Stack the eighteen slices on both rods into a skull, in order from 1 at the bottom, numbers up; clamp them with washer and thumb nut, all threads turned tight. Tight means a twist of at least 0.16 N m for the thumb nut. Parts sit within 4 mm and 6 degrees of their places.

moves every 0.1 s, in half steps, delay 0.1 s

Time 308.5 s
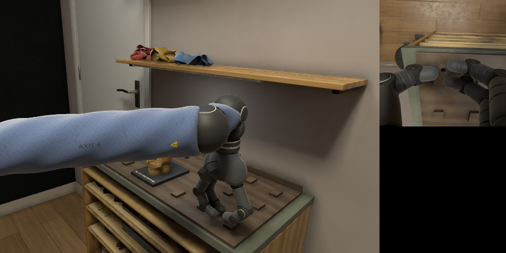C516 R521598391500600501431500573010t500482658i515516660m485512660e403540349

R465458566t500502500i500498500m500497499
R459452577
R456450579i500499500m500498499
R453448582
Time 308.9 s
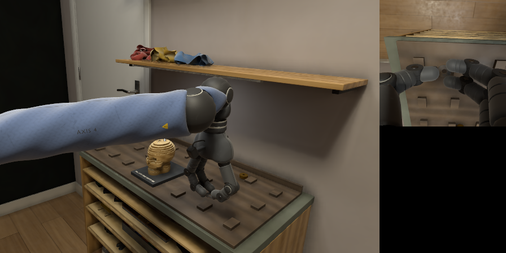C516 R514590404501600500431500573008t500483658i515514660m485512660e398540357

R452446585500498500500t500503499i500498500m500497499
R453446582
R453448582
R454448584501498502500i500498499
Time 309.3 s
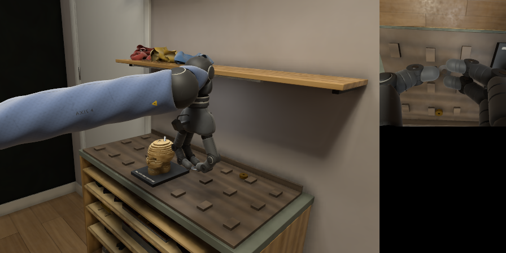C516 R505579422501600500431501572008t500483659i515514660m485512661e393538368

R453450582
R453456582
R452466580500498500500t500502499i500498499m500498499
R453478582m500498499
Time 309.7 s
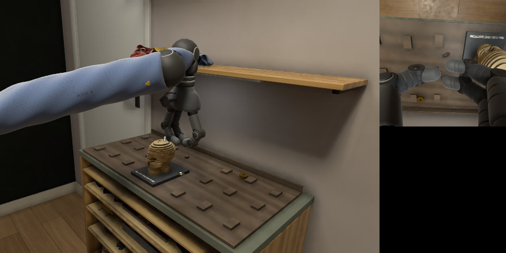C516 R496570440500600500430500572003t500485658i515512659m485509660e390535379

R509502476500502500500t500504501i500496501m500497501
Rm500498501
Rt500503502i500496501
Rt500499500i500499500
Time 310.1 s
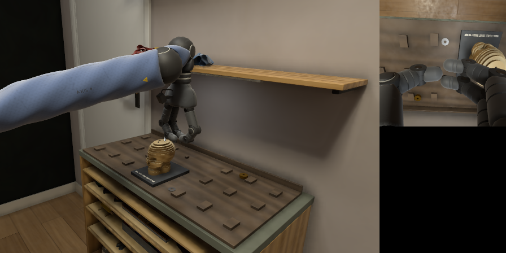C516 R495569441500600500431501572000t500488658i515509660m485507660e390535379

Rt500502499i500498499m500498499
R495498498500492500500
R490508489500474500500t500497500i500505500m500505500
R486522480499456498500t500487501i500514501m500515501
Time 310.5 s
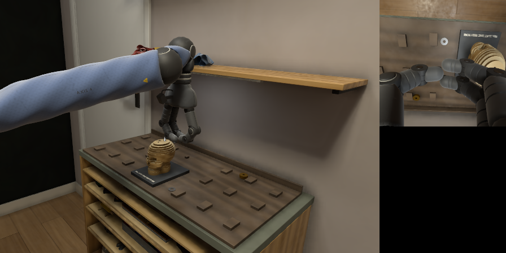C516 R494569442500600500429500570000t500490658i515507660m485506660e389535379

R480536476499440498500t500483502i500518500m500519500
R478548477499430498500i500514500m500515500
R480558485500422500500t500493500
R488562493498420501500
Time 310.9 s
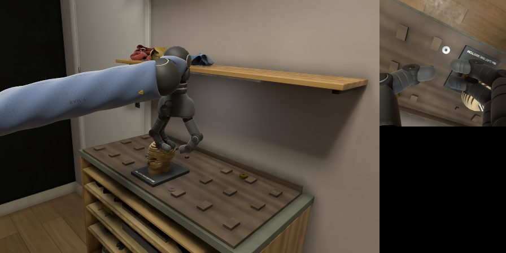C516 R491577437501600500406501535025t500475660i515523660m485522660e385537379

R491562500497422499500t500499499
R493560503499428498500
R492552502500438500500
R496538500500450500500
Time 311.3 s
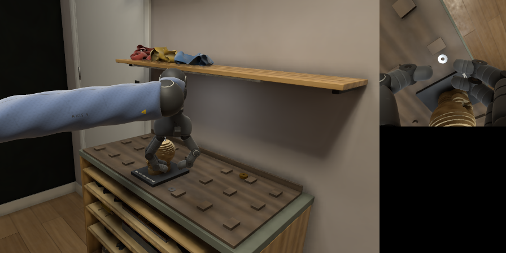C516 R489592437500600500402500478030t500473659i515526660m485525660e387538376

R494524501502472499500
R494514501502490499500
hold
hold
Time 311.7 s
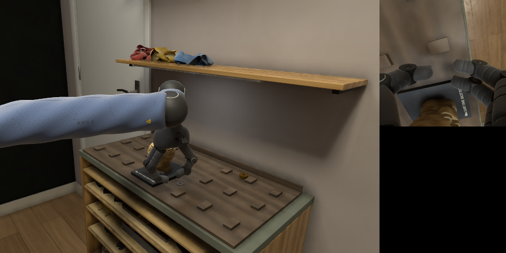C516 R489598438500600500410500456030t500473658i515526660m485525660e390538372

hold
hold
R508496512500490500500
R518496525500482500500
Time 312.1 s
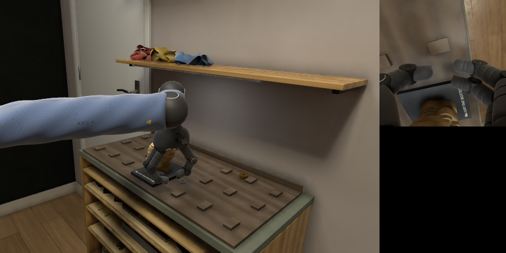C516 R489599437500600500410500456030t500473658i515526660m485525660e390538372

R525494530500476500500
R525494528500474500500
R517494521500480500500
R510492513503488501500
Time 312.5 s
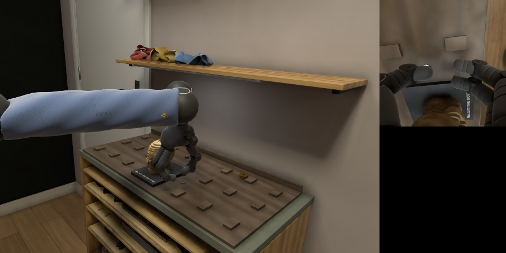C516 R494599444500600499419500442030t500473658i515526660m485525660e401531372

R503494505503494501500
hold
hold
hold
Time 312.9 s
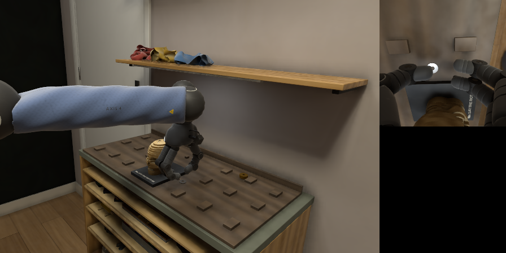C516 R496599445499600500422500437030t500473658i515526660m485525660e405529372

R501494515499494498500
R505494529499488498500
R507494528502488499500
R504496518502490499500
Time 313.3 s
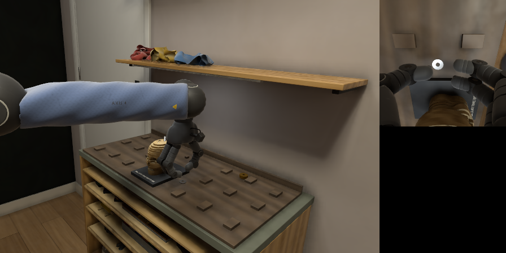C516 R497598450500600499426500433030t500473658i515526660m485525660e408526372

R500494509
hold
hold
hold
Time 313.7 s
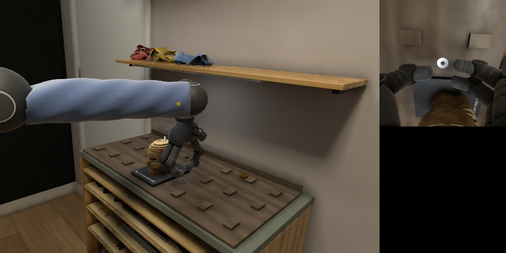C516 R498598451500600500428500430030t500473658i515526660m485525660e411524372

hold
R497496499
R497502499
R497514499
R496520497
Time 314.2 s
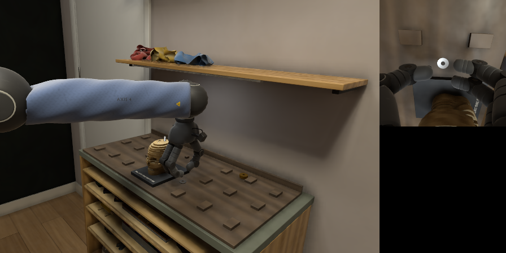C516 R498600452500600500428500430030t500473658i515526660m485525660e411524372

R496520497500500500500
R496516500
R496514500
R497512499
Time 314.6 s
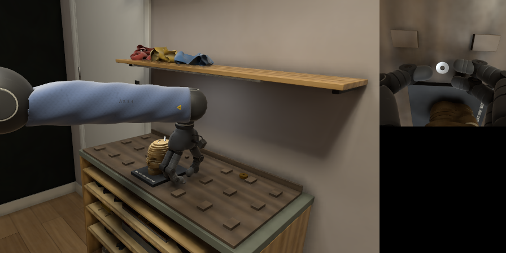C516 R498605452500600500428500430030t500473658i515526660m485525660e413523369

R496510497
R496504497
hold
R497496499
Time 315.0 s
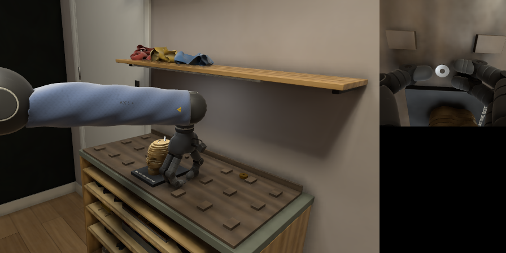C516 R498607451500600500428500430030t500473658i515526660m485525660e414523368

R496496500
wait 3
R495494498
hold
R495496498
hold
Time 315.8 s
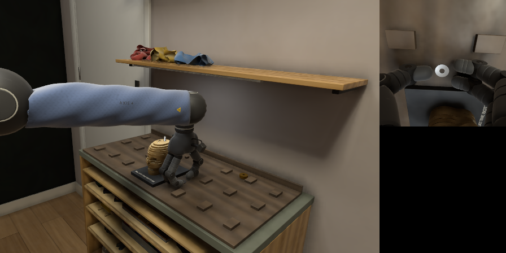C516 R498607451500600500428500430030t500473658i515526660m485525660e413524368

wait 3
R497496499
R497498499
hold
R495498498
hold
hold
Ri500501501m500501501
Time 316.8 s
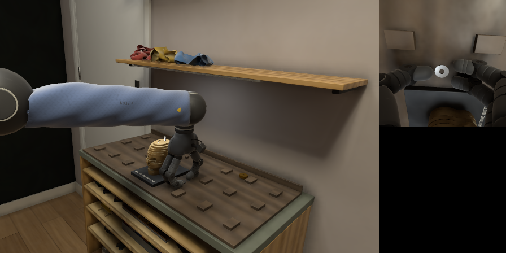C516 R498608451500600500428500430030t500473658i515525659m485525659e414524368

Rt500505500i500497501m500497501
Rt500506500i500496501m500496501
Rm500495500
Rt500503500i500495500m500495500
Rt500502500i500495500m500495500
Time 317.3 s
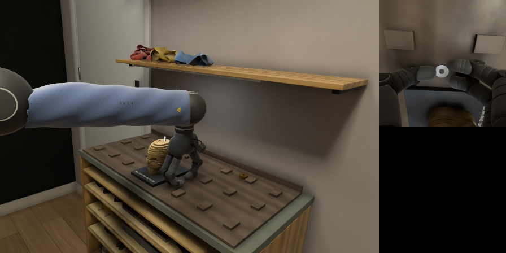C516 R497608451500600500428500430021t500478658i515522660m485521660e414524368

Rt500502500m500495500
Rt500503500i500496500m500495500
Rt500503500i500496500m500496500
Rt500504500i500496501m500496501
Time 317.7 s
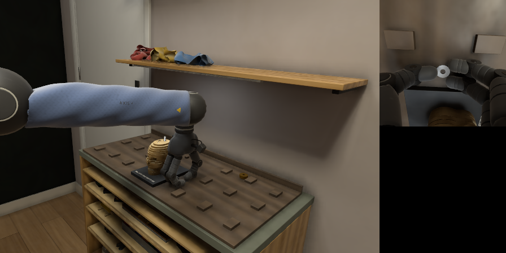C516 R498608451500600500428500430013t500481659i515517659m485515660e414524368

Rt500504500i500496501m500496501
Rt500500499i500500499m500499500
Rt500502497i500499498m500499498
Ri500499498m500499498
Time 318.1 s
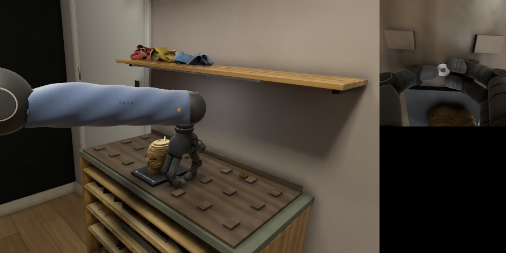C516 R498607451500600500428500430010t500482660i515515661m485514661e414524368

Rt500504498i500497499m500497499
Ri500497500
hold
hold
hold
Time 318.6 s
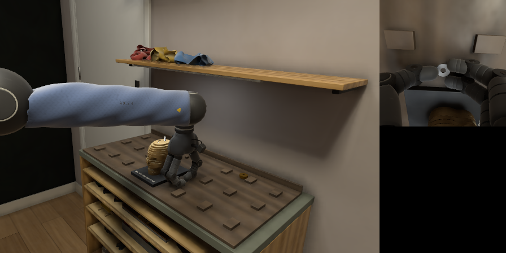C516 R498608451500600500428500430011t500481659i515515660m485514660e414524368

R497492499
R497486499
R496482500
R496478500
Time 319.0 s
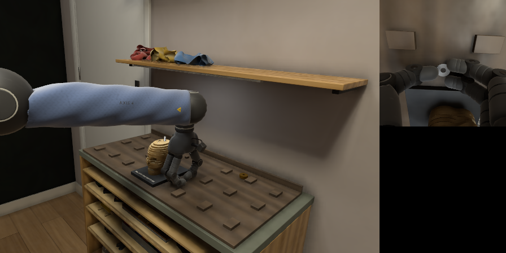C516 R498607451500600500428500430011t500482659i515515660m485514660e413524368

R496476500
R496474500
R496476500
R496478500
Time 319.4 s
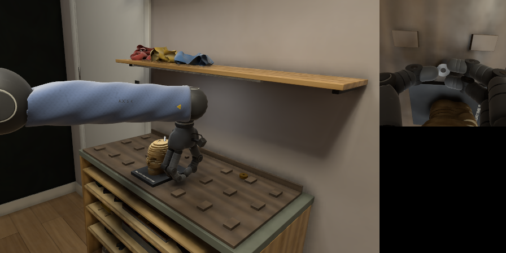C516 R498603451500600500428500430011t500482659i515515660m485514660e412524369

R496484500
hold
hold
hold
R496476497
